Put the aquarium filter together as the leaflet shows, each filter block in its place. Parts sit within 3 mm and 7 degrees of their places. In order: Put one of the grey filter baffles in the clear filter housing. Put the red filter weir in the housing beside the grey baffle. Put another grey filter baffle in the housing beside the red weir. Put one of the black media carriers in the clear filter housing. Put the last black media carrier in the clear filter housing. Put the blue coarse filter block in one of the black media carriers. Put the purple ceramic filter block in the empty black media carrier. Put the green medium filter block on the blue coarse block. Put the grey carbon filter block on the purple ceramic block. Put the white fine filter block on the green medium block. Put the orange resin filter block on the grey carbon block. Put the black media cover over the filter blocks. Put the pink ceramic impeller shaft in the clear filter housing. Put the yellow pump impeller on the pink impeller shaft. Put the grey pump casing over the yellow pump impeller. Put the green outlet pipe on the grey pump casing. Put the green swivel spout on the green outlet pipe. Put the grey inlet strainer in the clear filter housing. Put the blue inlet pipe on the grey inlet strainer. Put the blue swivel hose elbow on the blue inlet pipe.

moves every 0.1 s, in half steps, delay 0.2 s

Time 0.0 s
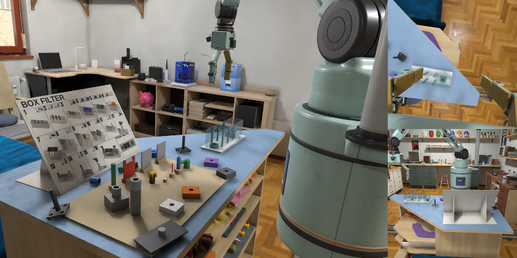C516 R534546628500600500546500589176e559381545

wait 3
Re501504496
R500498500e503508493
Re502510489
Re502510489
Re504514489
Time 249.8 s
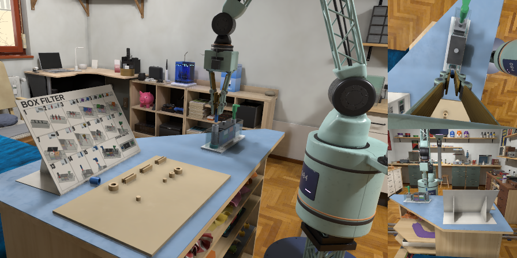C516 R528565563500600501589500454012e593384543

hold
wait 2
R500502498
R497504494498500498500
R497508494496502499500
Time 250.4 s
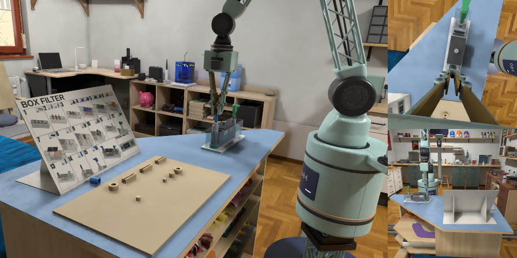C516 R528565563500600501589500454012e593384543

R497510494
R499510496
R500510498
R500510500
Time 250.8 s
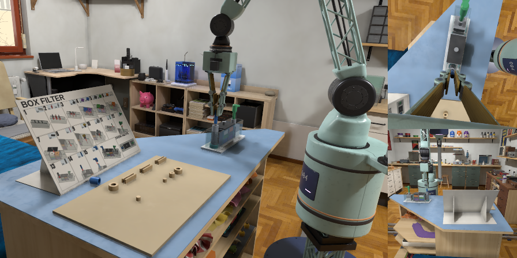C516 R528567562501600499588499453012e590385544

R500512500
R500510500
R500510500
R500510500
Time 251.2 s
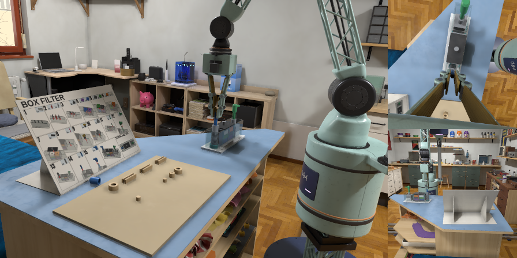C516 R528569561501600499588499453012e588386544

R500512500
R500510500
R500510500
R502508500
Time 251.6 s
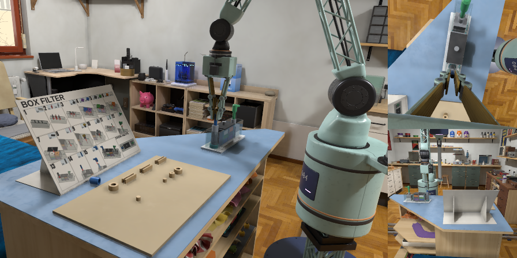C516 R528572561501600499588499453012e586387545

R502508500
hold
R500504500
R500504500
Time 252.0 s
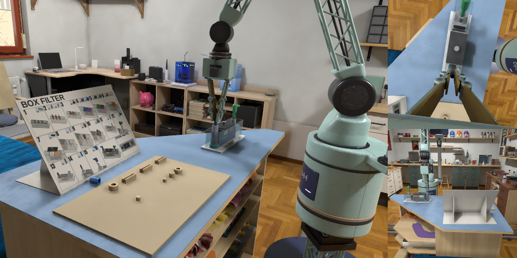C516 R528573561501600499588499453012e585387545

hold
hold
hold
R500500500500500500523
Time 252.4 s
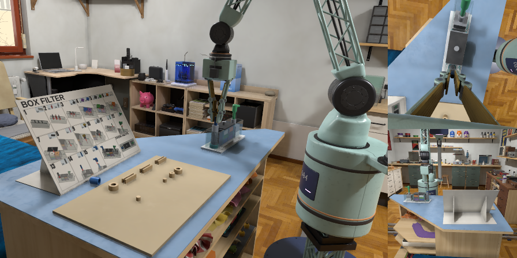C516 R528574561501600499588499453012e585387545

hold
hold
hold
hold
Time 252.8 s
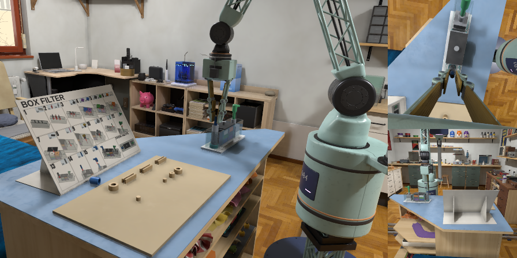C516 R528574561501600499588499453035e585387545

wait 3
R500486500500500500517
R498468500
R498450498500498500500
R493448493500494500500
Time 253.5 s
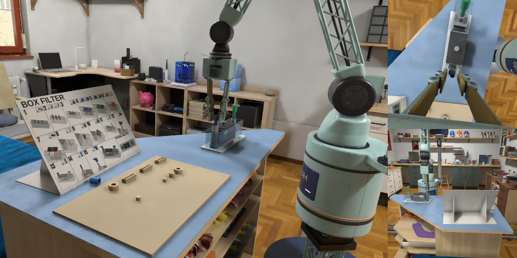C516 R528571561501600500588499453047e587386544

R473462475498484500500
R449482455498476498500
R427504438498468498500
R422514429496462501500
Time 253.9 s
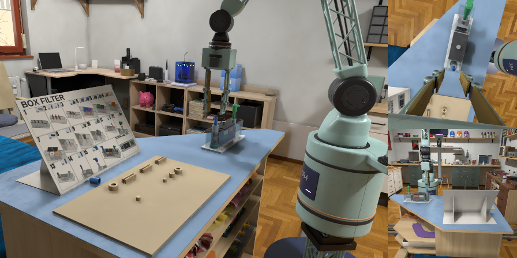C516 R522563557501600499593499462053e592384541

R419520428494460503500
R420522430493460503500
R422522431492460501500
R424524433492460501500
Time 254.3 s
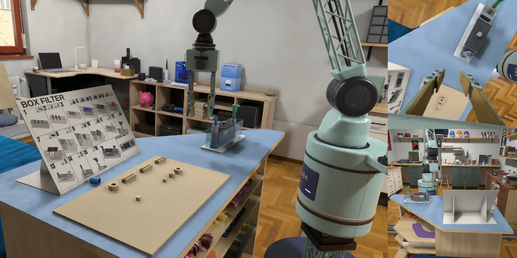C516 R506566542502600498599498489053e578389535

R427524434493460503500
R427522434493460503500
R427522434493462503500
R427522436493462503500
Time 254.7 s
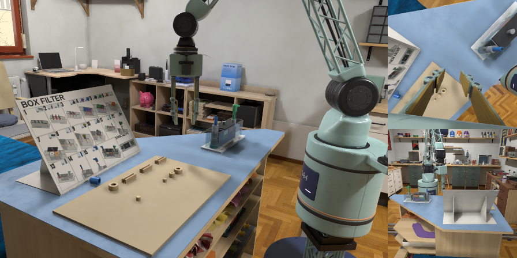C516 R489571527504600496598497521053e565396530

R429522436493460503500
R429522436492460501500
R429524436494462501500
R427524436494462501500
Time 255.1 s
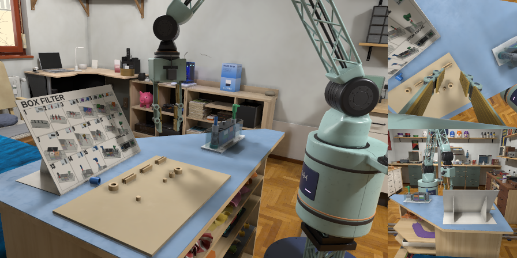C516 R475575514506600494588497547053e553404524

R427522436494460501500
R427522436492460501500
R427524436494462501500
R427524434494462501500
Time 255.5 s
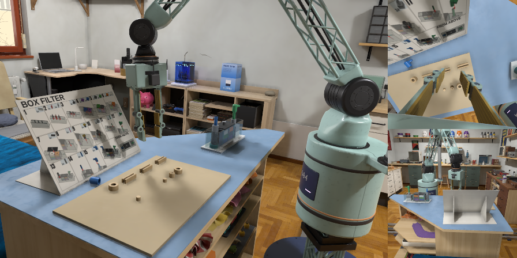C516 R460579501510599493571498570053e540414517

R426524432494460501500
R425524435494460501500
R422526431496462501500
R422526431496462501500
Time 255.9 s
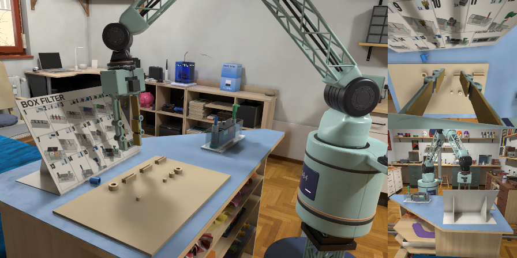C516 R447583489513599494552499586053e528427509

R427528434496464501500
R434532443496468501500
R446534453496474501500
R459532465498480502500
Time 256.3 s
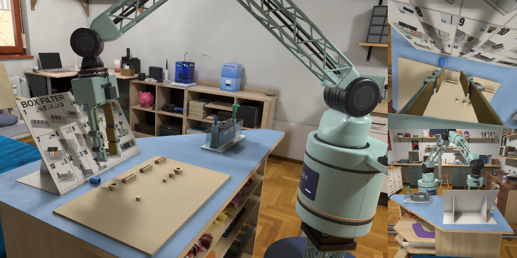C516 R432588476517599496528499596053e517443500

R474526480498488502500
R488520490498492502500
R496512499
hold
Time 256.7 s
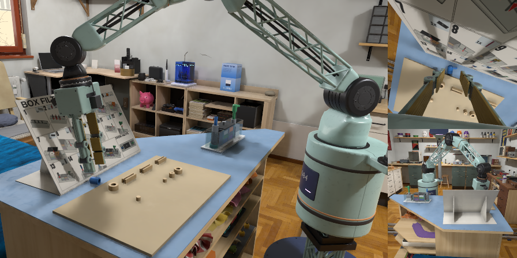C516 R426594471518598498517499598053e511452496

hold
hold
hold
R500514500
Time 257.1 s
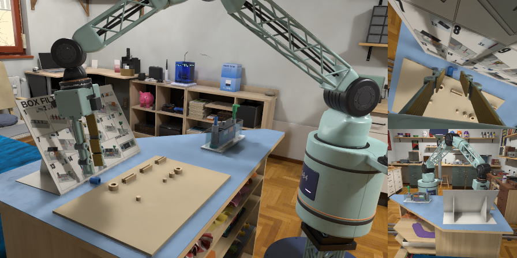C516 R426594471517599497517500599053e512452496

R500528500
R500536502
R500532502
R500524500
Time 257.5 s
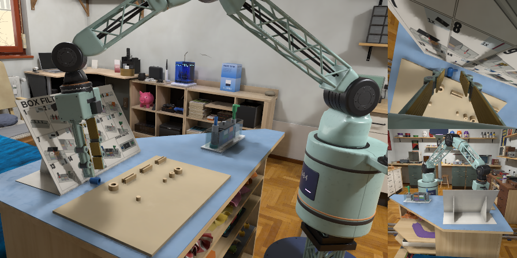C516 R426600471517598497517500599053e510454496

R500520500
R500516500
R500516500
hold
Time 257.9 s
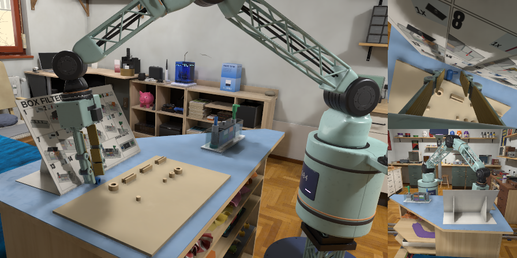C516 R426603471517599497517500599053e509456496

hold
hold
hold
hold
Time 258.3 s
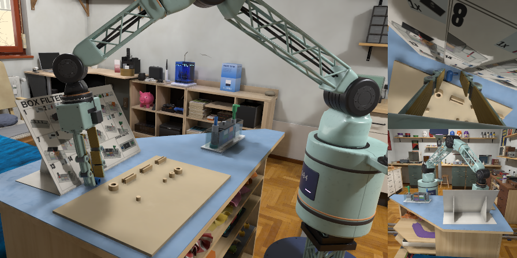C516 R426605471517599497517500599053e509457496

R500500500500500500475
hold
hold
hold
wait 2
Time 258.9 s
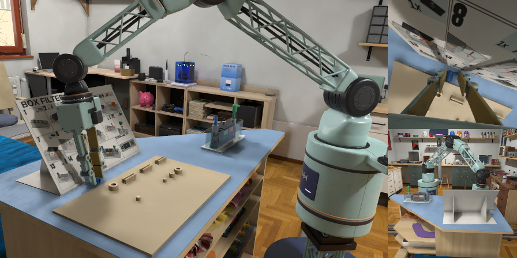C516 R426605471517599497517500599038e509457496

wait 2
R500488500
R500472500
R504454499
R509448494500502502500
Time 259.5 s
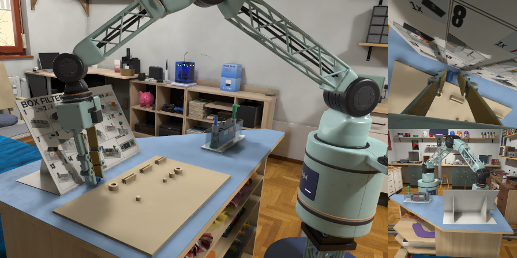C516 R426602471517599497517500599038e510455496

R520440486502504510500
R529440478503508518500
R541448470507512525500
R546464463507514529500
